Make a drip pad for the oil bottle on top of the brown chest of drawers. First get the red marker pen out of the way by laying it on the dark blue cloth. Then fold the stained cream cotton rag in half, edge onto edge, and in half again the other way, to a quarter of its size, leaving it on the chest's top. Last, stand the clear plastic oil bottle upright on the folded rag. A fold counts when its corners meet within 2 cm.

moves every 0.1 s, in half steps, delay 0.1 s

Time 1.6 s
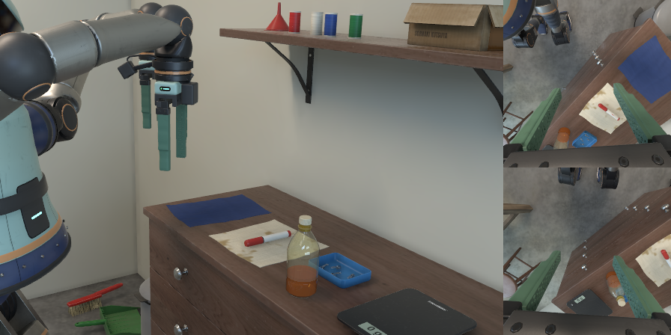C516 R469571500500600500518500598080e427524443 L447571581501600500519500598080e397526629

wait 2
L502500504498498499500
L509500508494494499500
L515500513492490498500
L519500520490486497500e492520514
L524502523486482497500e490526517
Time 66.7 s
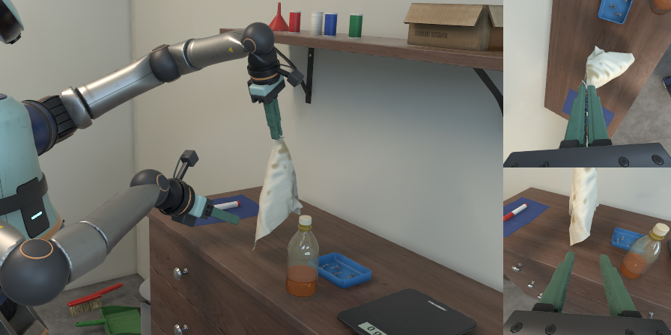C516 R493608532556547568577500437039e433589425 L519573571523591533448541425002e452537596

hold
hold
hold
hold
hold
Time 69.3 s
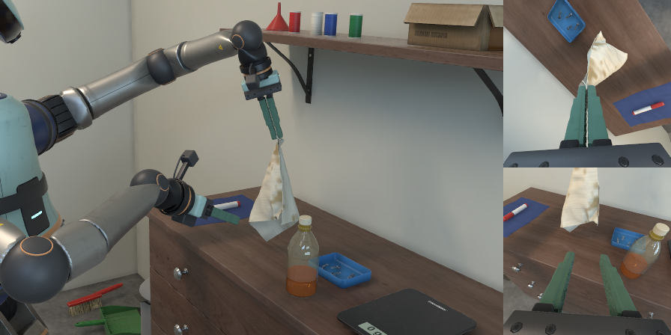C516 R493608532556547568577500437039e433588425 L519574571533593515406532513002e448541607

L502500501504534505500
L502500501504534505500
L500502500504532505500
L500502500504534505500
L500500500503534506500
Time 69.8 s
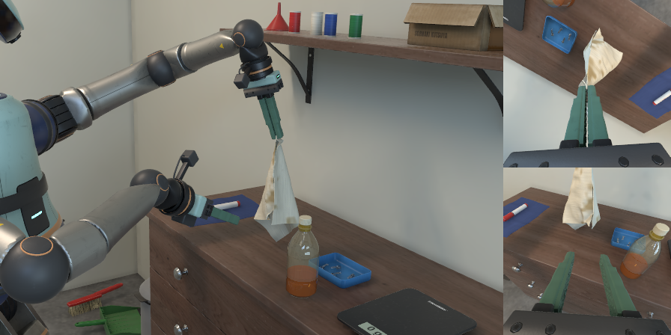C516 R493608532556547568577500437039e433588425 L519574571532594508415525546002e448542609

L500500500503534506500e497498501
L500504500504534505500
L502506501504534505500
L502510501504534505500
L502514501504534505500
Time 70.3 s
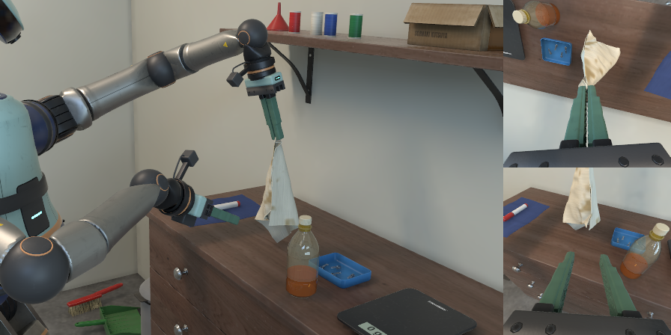C516 R493608532556547568577500437039e433588425 L520575571528596502430519569002e448543609

L502514501502532504500
L502512501502530504500
L502510501502524504500
L503506499502516504500
L501504498502508501500
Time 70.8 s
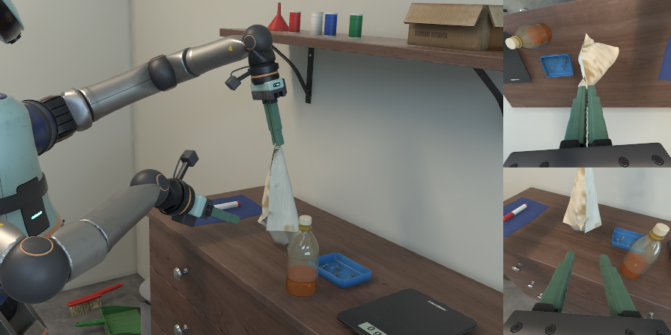C516 R493608532556547568577500437039e433588425 L520578572524597498451514586002e448545610

hold
L499500502
hold
hold
hold
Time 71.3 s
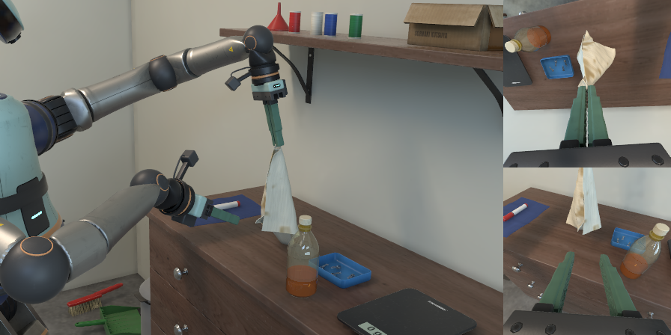C516 R493608532556547568577500437039e433588425 L520579571524597498453514587002e449545609

hold
hold
hold
hold
hold
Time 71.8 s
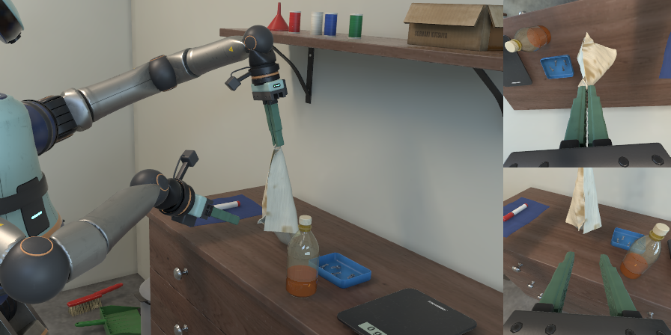C516 R493608532556547568577500437039e433588425 L520579571524597498452514587002e449545609

hold
R513508526508504509479
R524514550517508519500
R528518560519508522500
R530518561521510523500
R531520559522510522500
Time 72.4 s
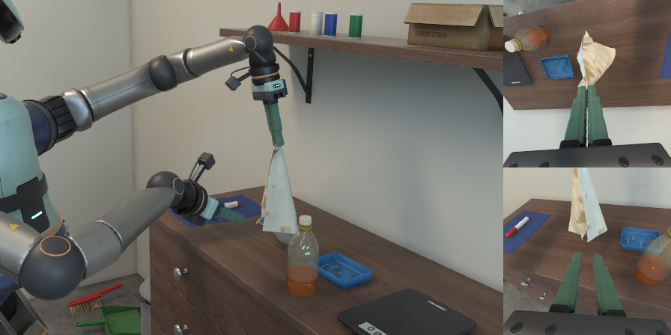C516 R499612544553546572571522433018e436593437 L520579571524597498452514587002e449545609

R533522555518508517500
R529522546513506514500e507504552
R525518537510504510500
R514510520
hold
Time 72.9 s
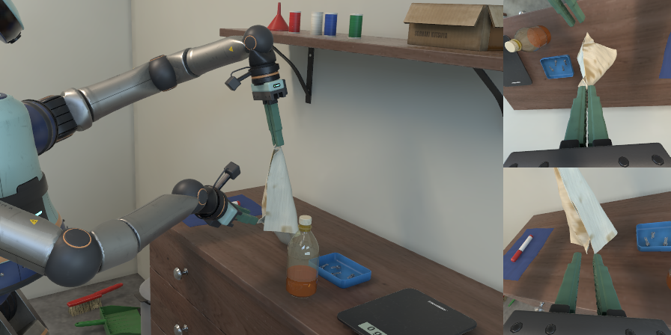C516 R506617555550544574565538434018e438595449 L520579571524597498452514587002e449545609

hold
hold
hold
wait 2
R507506511
R514514520
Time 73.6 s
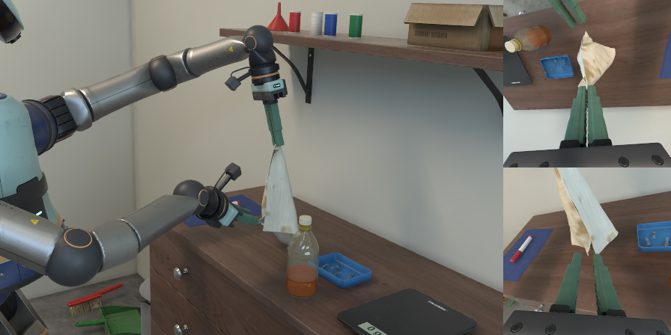C516 R506617555551544574565538434018e438595450 L520579571524597498452514587002e449545609

R516516525
R516514525
R515512522
R512510519500502500500
R507506511
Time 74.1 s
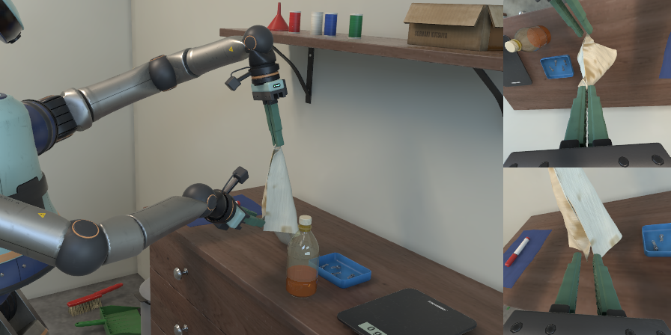C516 R510621561550544574565538434018e438595459 L520579571524597498452514587002e449545609

hold
hold
hold
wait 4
R500500500500500500482
hold
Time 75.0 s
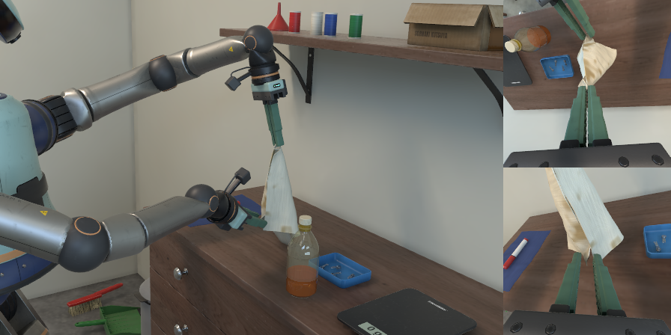C516 R511622563551544574564538433018e438595461 L520579571524597498452514587002e449545609

hold
hold
hold
hold
hold
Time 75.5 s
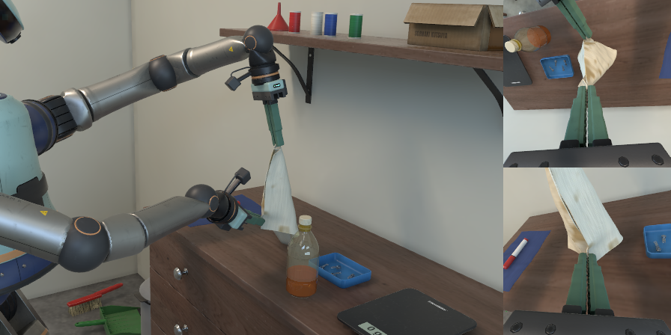C516 R511622563551544574564538433002e438595461 L520579571524597498452514587002e449545609

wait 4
R501494498498498499500 L503500502498492499500
R502488497496498500500 L506500506498482496500
R500482496494498499500 L508500509498472496500
R500480496494498499500 L509500512496468495500
R501478494494498499500 L512500511496466495500
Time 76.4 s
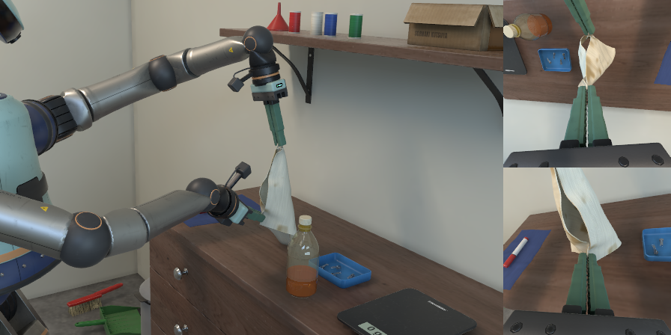C516 R511618562550546573566535433002e439592460 L522579573527596500437518576002e448545610

R501476494492496498500 L511502513496466495500
R501476494492496498500 L510502510497464494500
R500476496493498501500 L509500512497464494500
R500478496493498501500 L510500510496466495500
R500478496494498499500 L512502511496466495500
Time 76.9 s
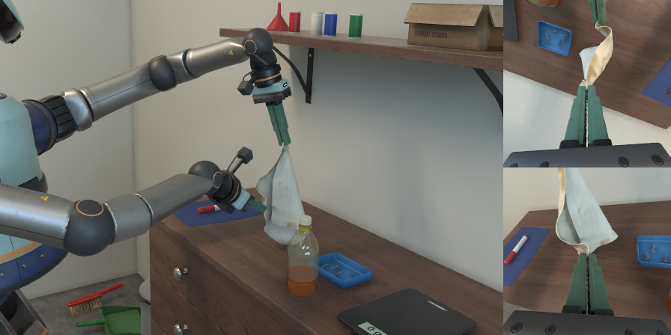C516 R511612561549550571567530433002e440587460 L524579576531595505419524553002e448545610

R503478495494498499500 L512502511496464495500e501494494
R503476495492498498500 L511502513496464495500e501492494
R501476494492496498500 L509502512497464494500
R500476496494496499500 L510504510497464494500
R503478495494498499500 L510504510496466495500
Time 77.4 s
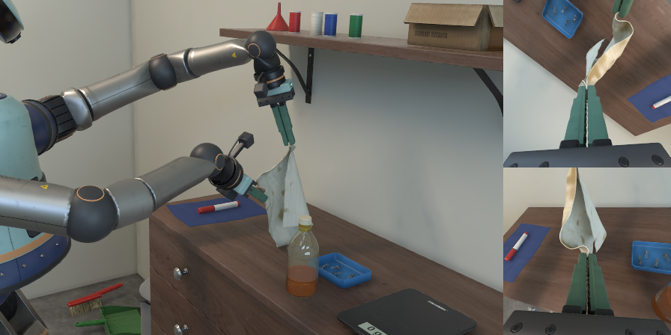C516 R512606559548554569570525433002e442582460 L527579579534593513407530523002e449544609

R503478495492498498500 L510504510496466495500
R503478495492498498500 L510504510497464494500
R503476495492498498500 L510504510497464494500
R503478495493498501500 L512506511496466495500
R503482495493496501500 L514508512496466495500
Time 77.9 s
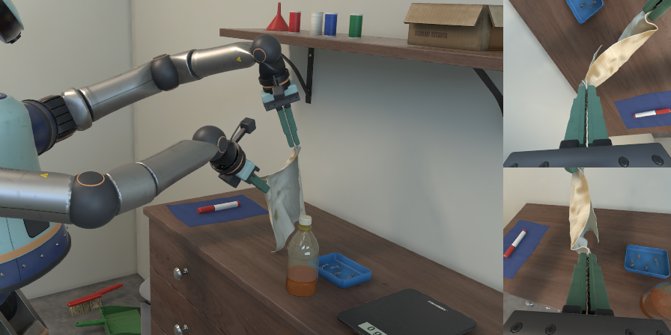C516 R512600558547558566571519433002e442576461 L530581582533592520407536490002e450544606

R505484496492496498500 L514508512496466495500
R505482496492498498500 L514508512497464494500
R505482496494498499500 L514510512497464494500
R505482496494498499500 L515510513497464494500
R505482496492498498500 L514512512496466495500
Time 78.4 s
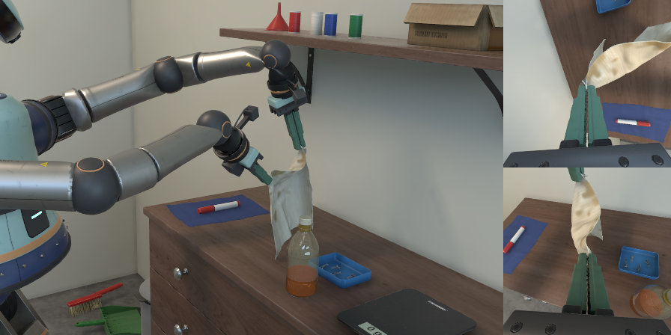C516 R514595556546562564573514434002e443571463 L534583586530591527418539458002e453545602

R503484495492498498500 L514512512496466495500
R505482496494496499500 L515512511497466494500
R506484494494498499500 L513512510497466494500
R505486496494498499500 L511512509496470495500
R504488498494498499500 L511510509498476496500
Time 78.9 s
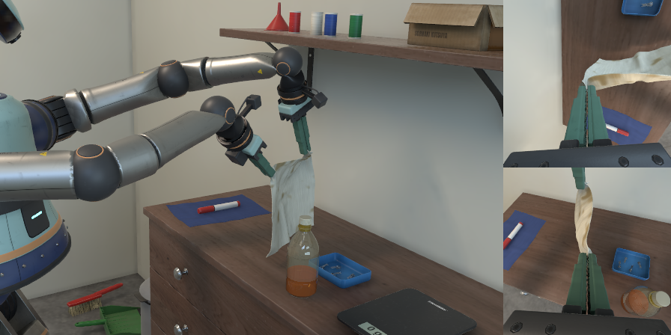C516 R515590555545565561575509434002e442567465 L538586589526591532438541433002e457546595

R504490498 L508506507498480496500
R504492498497500498500 L505504503499486497500
L503502502499492497500
hold
hold
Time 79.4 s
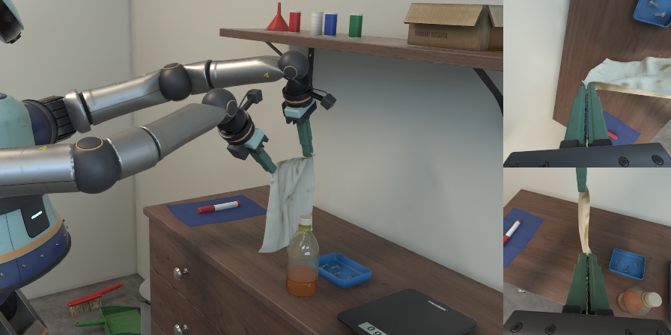C516 R515588555545567559576506435002e442564467 L540588590523591534448541425002e459548591

hold
hold
hold
hold
hold
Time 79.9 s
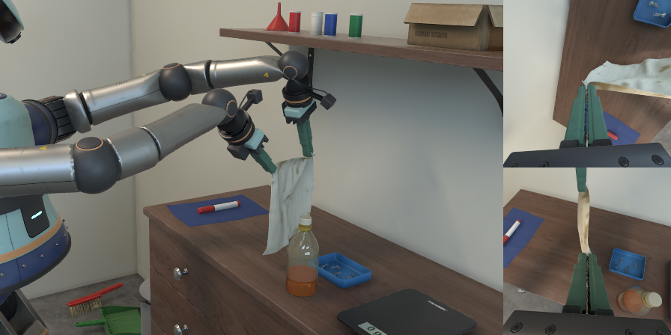C516 R515588555545567559576506435002e442564467 L540588590524591534448541425002e458548591

hold
hold
hold
hold
hold
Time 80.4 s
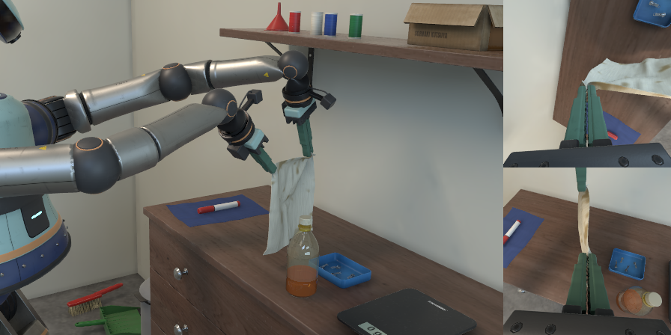C516 R515588555545567559576506435002e442564467 L540588590524591534448541425002e458548591

hold
hold
hold
hold
hold
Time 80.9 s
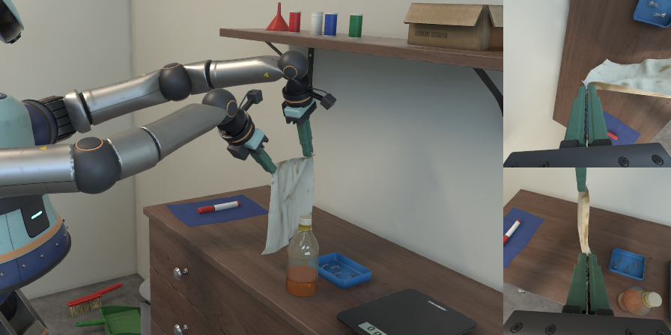C516 R515588555545567559576506435002e442564467 L540588590524591534448541425002e458548591

hold
R490514506 L491514508
R475530516502498501500 L477530517
R454542533 L454544533
R432552547503500499500 L431552548
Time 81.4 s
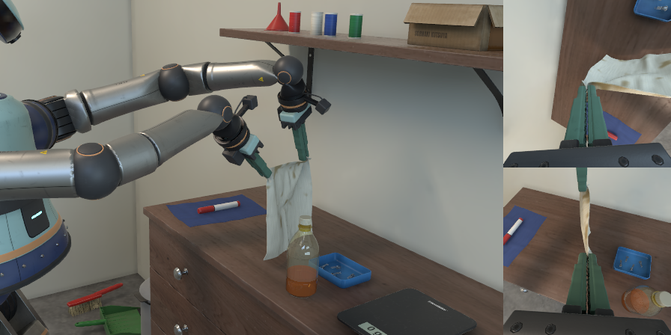C516 R512593557545567560576507435002e442566466 L536592592524591534448541425002e457549596

R423558551504500500500 L424556553499498502500
R424562549 L425562552e445522581
R434570543 L432572547e447524569
R441574540502500501500 L441576540
R451574534503500502500 L449576533
